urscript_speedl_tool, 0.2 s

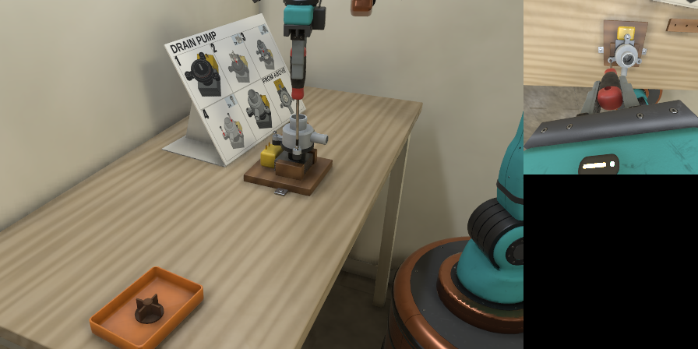R 69 270 919, 0 100 0, 17 0 99, 32. Camera 526, 0 48 88, 100 0 0

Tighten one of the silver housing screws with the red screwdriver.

speedl(in_tool([-0.001, 0.005, 0.005, -0.01, -0.03, 1.81]), a=5)
rq_move(205)
